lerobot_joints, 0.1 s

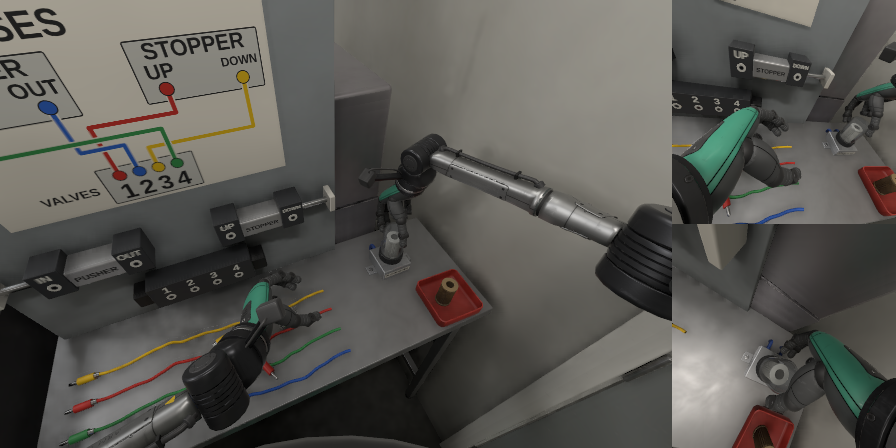R joints 63 30 -75 69 63 -69 22, 537 -149 114, -38 -11 -92, 88 26 -40, 72, tips 15 3 125, 23 90 126, 6 90 125, -10 40 66, -21 40 59. L joints -5 43 -49 131 -27 -55 124, 357 47 151, 40 -65 -65, -85 -52 -1, 62, tips 15 -8 124, 24 -85 125, 6 -85 126, -10 -40 66, -22 -39 60. Torso joints 461. Base. Head -2 47. Camera 80 -3 640, 68 -2 -73, -3 -100 0
{"right_j1.pos": 62.8, "right_j2.pos": 30.4, "right_j3.pos": -75.3, "right_j4.pos": 69.4, "right_j5.pos": 63.1, "right_j6.pos": -69.5, "right_j7.pos": 22.1, "right_grip.pos": 75, "right_thumb_x.pos": 14.9, "right_thumb_y.pos": 3.2, "right_thumb_z.pos": 124.5, "right_index_x.pos": 23.3, "right_index_y.pos": 89.9, "right_index_z.pos": 125.7, "right_middle_x.pos": 6.2, "right_middle_y.pos": 90.0, "right_middle_z.pos": 125.2, "right_ring_x.pos": -9.6, "right_ring_y.pos": 40.0, "right_ring_z.pos": 65.9, "right_little_x.pos": -21.3, "right_little_y.pos": 39.5, "right_little_z.pos": 59.1, "left_j1.pos": -5.1, "left_j2.pos": 43.4, "left_j3.pos": -49.0, "left_j4.pos": 131.2, "left_j5.pos": -26.7, "left_j6.pos": -55.3, "left_j7.pos": 124.2, "left_grip.pos": 65, "left_thumb_x.pos": 14.7, "left_thumb_y.pos": -8.1, "left_thumb_z.pos": 124.3, "left_index_x.pos": 24.2, "left_index_y.pos": -85.4, "left_index_z.pos": 125.5, "left_middle_x.pos": 6.0, "left_middle_y.pos": -85.4, "left_middle_z.pos": 125.6, "left_ring_x.pos": -9.6, "left_ring_y.pos": -40.2, "left_ring_z.pos": 65.9, "left_little_x.pos": -21.6, "left_little_y.pos": -38.9, "left_little_z.pos": 59.6, "t1.pos": 461.4, "forward.pos": 0.0, "left.pos": 0.0, "turn_left.pos": 0.0, "pan.pos": -1.9, "tilt.pos": 46.9}

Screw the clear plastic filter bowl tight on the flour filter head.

{"right_j1.pos": 62.7, "right_j2.pos": 30.4, "right_j3.pos": -75.2, "right_j4.pos": 69.4, "right_j5.pos": 63.2, "right_j6.pos": -69.4, "right_j7.pos": 21.5, "right_grip.pos": 75, "right_thumb_x.pos": 14.7, "right_thumb_y.pos": 3.0, "right_thumb_z.pos": 124.5, "right_index_x.pos": 23.3, "right_index_y.pos": 90.7, "right_index_z.pos": 125.6, "right_middle_x.pos": 6.3, "right_middle_y.pos": 90.2, "right_middle_z.pos": 125.2, "right_ring_x.pos": -9.7, "right_ring_y.pos": 39.9, "right_ring_z.pos": 65.8, "right_little_x.pos": -20.9, "right_little_y.pos": 38.8, "right_little_z.pos": 59.5, "left_j1.pos": -5.1, "left_j2.pos": 43.4, "left_j3.pos": -49.0, "left_j4.pos": 131.1, "left_j5.pos": -26.6, "left_j6.pos": -55.3, "left_j7.pos": 124.2, "left_grip.pos": 65, "left_thumb_x.pos": 14.8, "left_thumb_y.pos": -7.7, "left_thumb_z.pos": 124.3, "left_index_x.pos": 24.1, "left_index_y.pos": -85.6, "left_index_z.pos": 125.5, "left_middle_x.pos": 5.9, "left_middle_y.pos": -85.1, "left_middle_z.pos": 125.7, "left_ring_x.pos": -9.7, "left_ring_y.pos": -40.3, "left_ring_z.pos": 65.9, "left_little_x.pos": -21.5, "left_little_y.pos": -38.9, "left_little_z.pos": 59.7, "t1.pos": 461.4, "forward.pos": 0.0, "left.pos": 0.1, "turn_left.pos": 0.0, "pan.pos": -2.0, "tilt.pos": 46.9}
